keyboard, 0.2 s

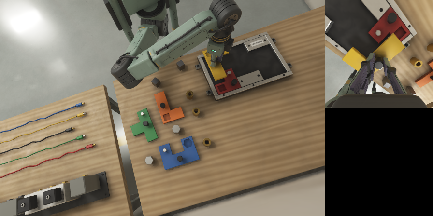R 110 668 402, 0 100 -1, -48 -1 -88, 20. Base. Camera 769, -16 94 29, 99 16 0

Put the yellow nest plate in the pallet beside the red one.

> f13 w1 q1 x20
